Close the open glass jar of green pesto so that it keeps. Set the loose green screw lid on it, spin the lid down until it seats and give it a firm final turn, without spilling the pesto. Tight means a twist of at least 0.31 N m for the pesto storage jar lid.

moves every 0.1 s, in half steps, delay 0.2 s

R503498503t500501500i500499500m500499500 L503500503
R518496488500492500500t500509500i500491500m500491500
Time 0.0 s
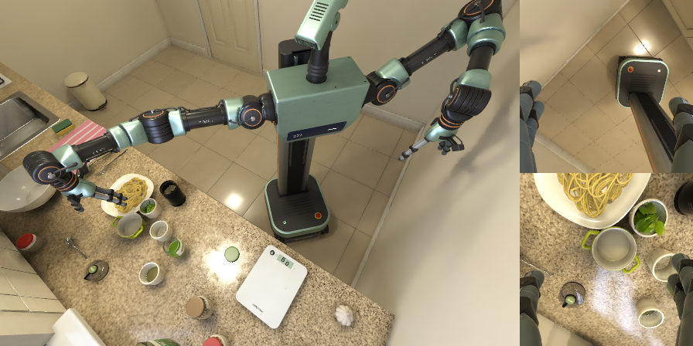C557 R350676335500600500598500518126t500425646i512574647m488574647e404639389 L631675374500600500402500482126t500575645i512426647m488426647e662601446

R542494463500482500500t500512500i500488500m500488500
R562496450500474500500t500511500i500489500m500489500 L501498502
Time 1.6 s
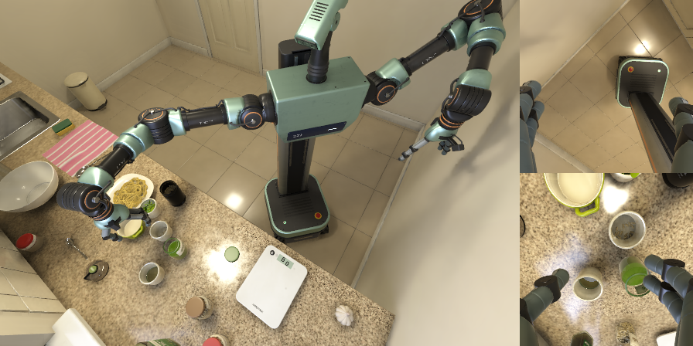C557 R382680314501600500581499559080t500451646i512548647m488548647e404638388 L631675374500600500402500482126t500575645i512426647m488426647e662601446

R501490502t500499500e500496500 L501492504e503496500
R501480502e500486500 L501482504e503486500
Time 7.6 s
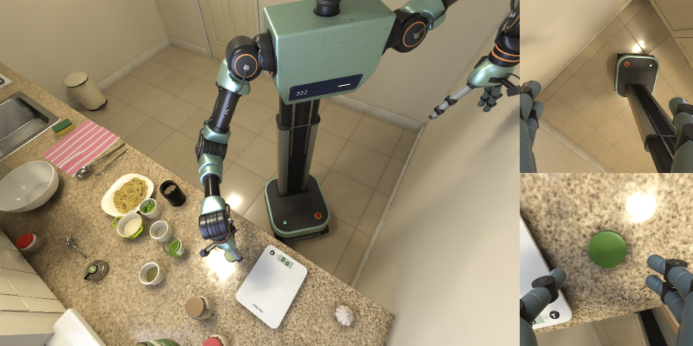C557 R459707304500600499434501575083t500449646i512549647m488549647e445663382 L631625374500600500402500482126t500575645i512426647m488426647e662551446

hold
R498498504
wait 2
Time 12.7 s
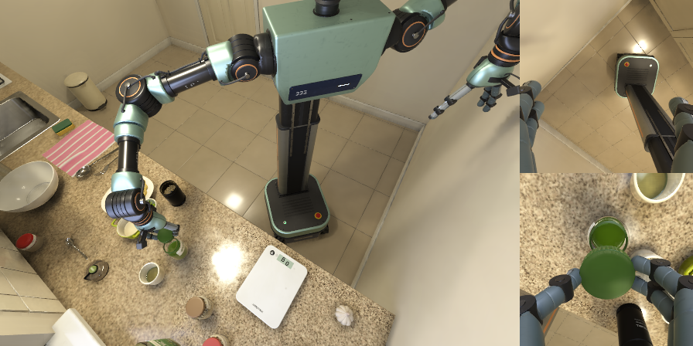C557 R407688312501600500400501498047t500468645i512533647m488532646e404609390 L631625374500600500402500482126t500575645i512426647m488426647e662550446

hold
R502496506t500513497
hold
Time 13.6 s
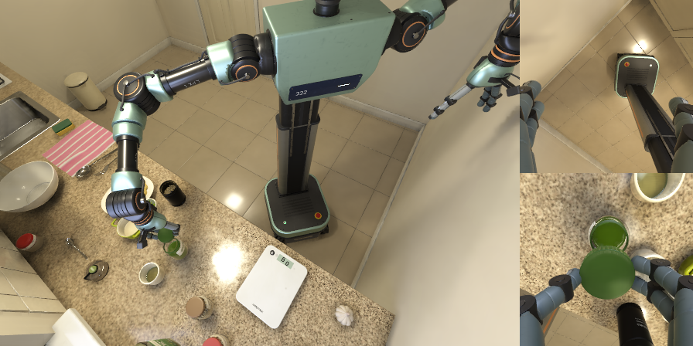C557 R407688312498600501400498498048t500467645i512533647m488532646e405613390 L631625374500600500402500482126t500575645i512426647m488426647e662550446

R509520482503500523500
R508526491502500519500
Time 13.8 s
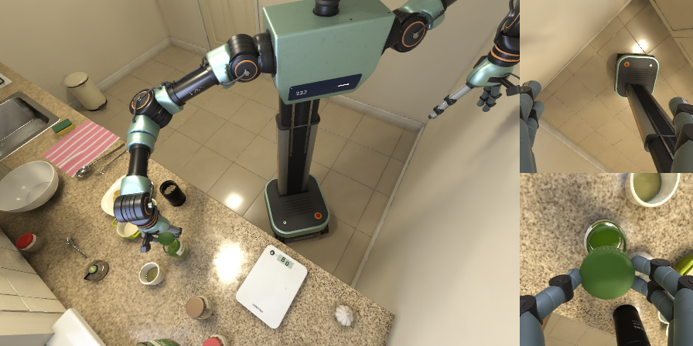C557 R407690310489599501401489498048t500467645i512533647m488532646e410627388 L631625374500600500402500482126t500575645i512426647m488426647e662550446

R506526498502500512500
R501520502
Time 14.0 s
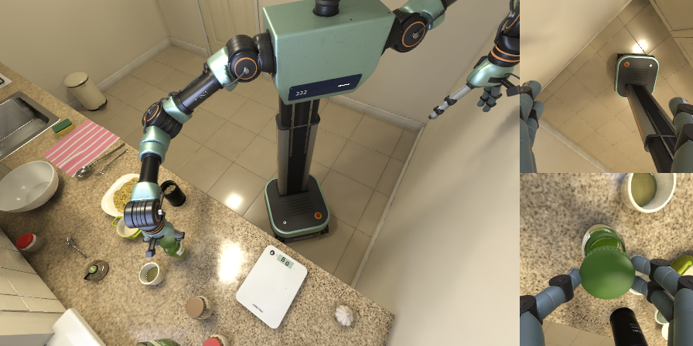C557 R408693308484599502401484498048t500467645i512533647m488532646e412632387 L631625374500600500402500482126t500575645i512426647m488426647e662550446

R494510505
R490504503499500498500
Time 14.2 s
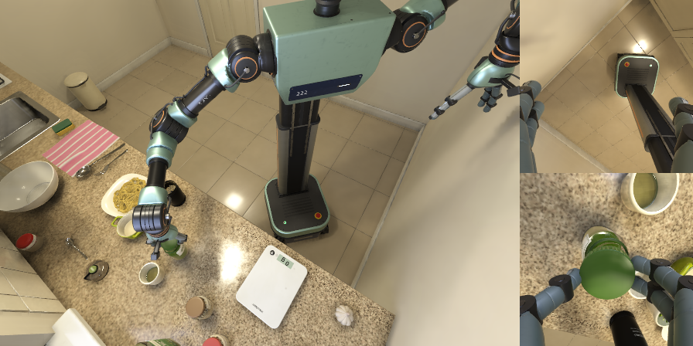C557 R408695308480598503402480498048t500467645i512533647m488532646e415637386 L631625374500600500402500482126t500575645i512426647m488426647e662551446

R488502502497500490500
R491502502498500481500
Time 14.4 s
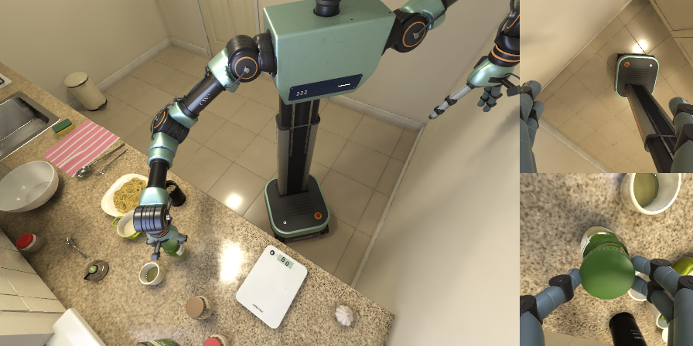C557 R407696308481598503402481498048t500467645i512533647m488532646e416637386 L631625374500600500402500482126t500575645i512426647m488426647e662551446

R492502506498500481500
R495504509497500484500
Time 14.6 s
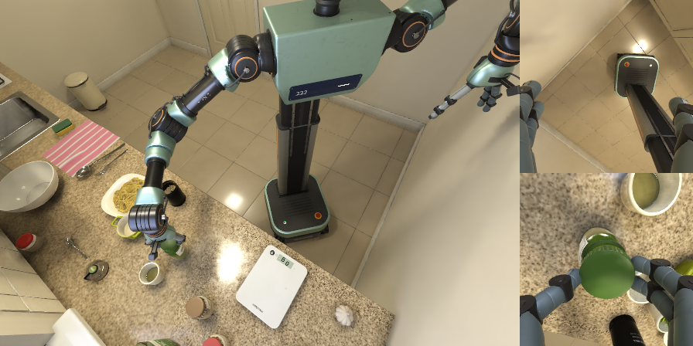C557 R407697308485599502401486498047t500467645i512532647m488532646e415636386 L631625374500600500402500482126t500575645i512426647m488426647e662551446

R495504507499500486500
R497506503499500486500
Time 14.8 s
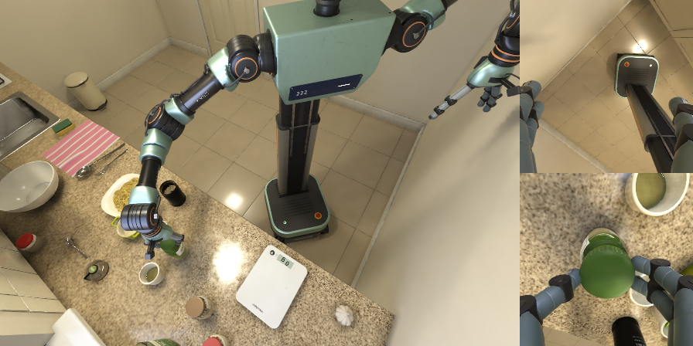C557 R406697308494600501400494498048t500467645i512532647m488532646e412632387 L631625374500600500402500482126t500575645i512426647m488426647e662550446

R500508500
R503512500500500497500
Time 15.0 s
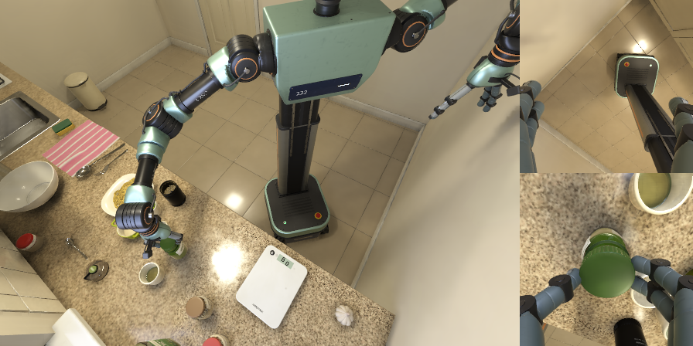C557 R406698308498600500400498498047t500467645i512532646m488532646e412632387 L631625374500600500402500482126t500575645i512426647m488426647e662550446

hold
Rt500514497
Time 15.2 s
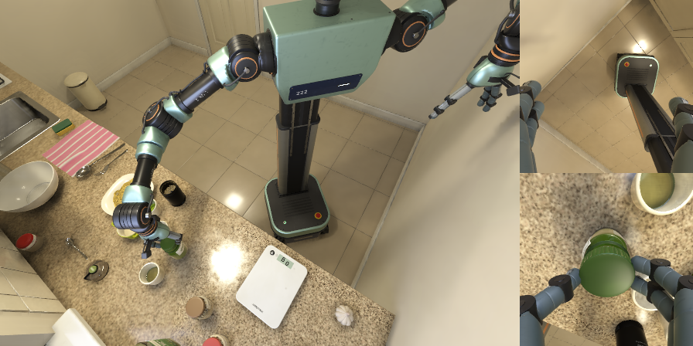C557 R406698308500600500400500498048t500467645i512532646m488532647e412632387 L631625374500600500402500482126t500575645i512426647m488426647e662550446

hold
hold
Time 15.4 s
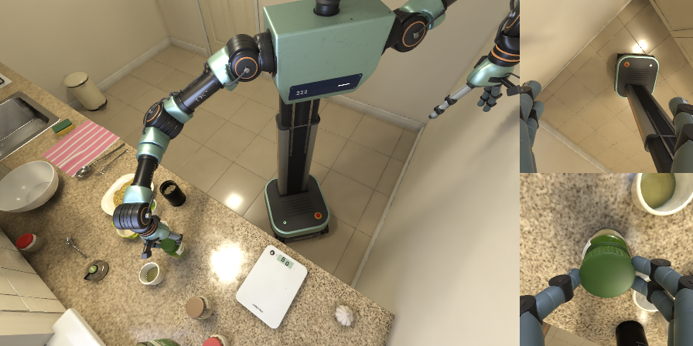C557 R406699308500600500400500498047t500467645i512532646m488531646e413633387 L631625374500600500402500482126t500575645i512426647m488426647e662550446

R500508503t500518495i500486497m500488497
R500514503499508498500t500527491i500479494m500480495
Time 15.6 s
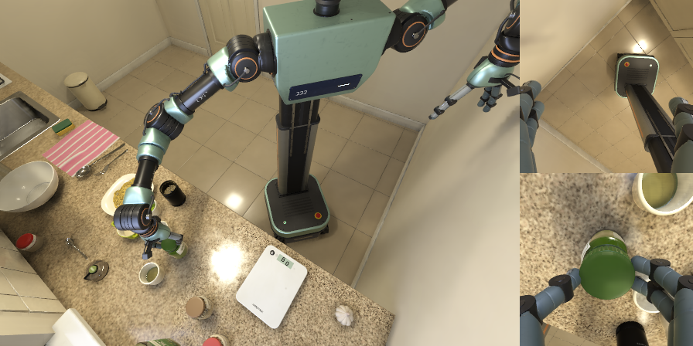C557 R406699308500600500400500498047t500467645i512532646m488531646e413633387 L631625374500600500402500482126t500575645i512426647m488426647e662550446

R501512502499544498500t500529490i500478494m500479494
R500512500500584500500t500529490i500477494
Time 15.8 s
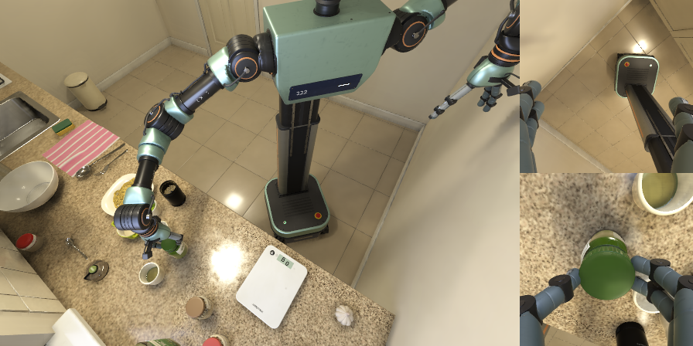C557 R406700308500600500400500499047t500467645i512532646m488531646e413633387 L632625374500600500402500482126t500575645i512426647m488426647e662550446

R500512500502602499500m500478494
R500512500500606497500
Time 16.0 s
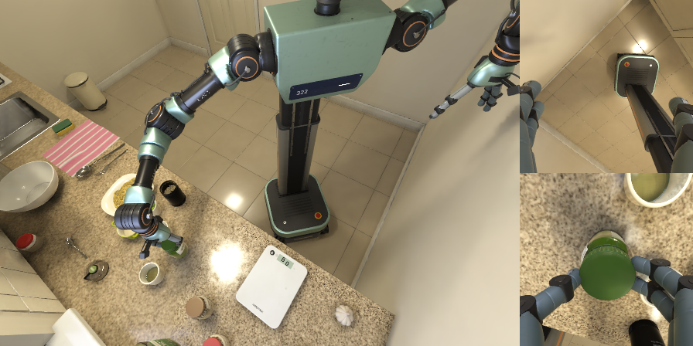C557 R406700308500600499405500531046t500468645i512532646m488531646e413633387 L632625375500600500402500482126t500575645i512426647m488426647e662550446

R500512500499606498500
R498512501500608500500
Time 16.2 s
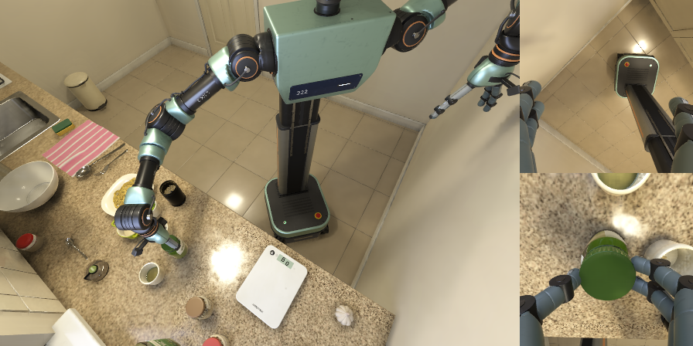C557 R406700308500600500418500557046t500468645i512532646m488531646e413634387 L632625374500600500402500482126t500575645i512426647m488426647e662550446

R498512501500610500500
R500512500499608498500
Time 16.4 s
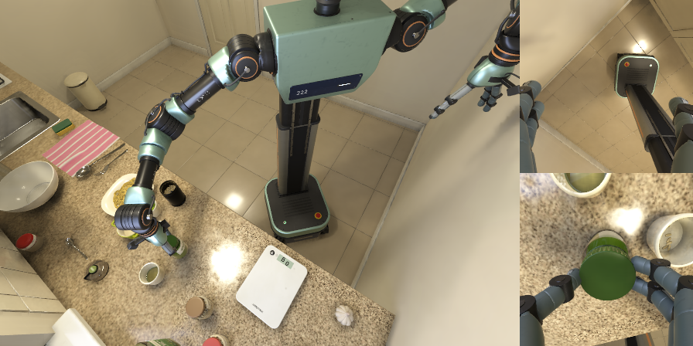C557 R406700308500600499446500584046t500468645i512532646m488531646e413633387 L632625374500600500402500482126t500575645i512426647m488426647e662550446

R498512501499606498500
R498512501499606498500
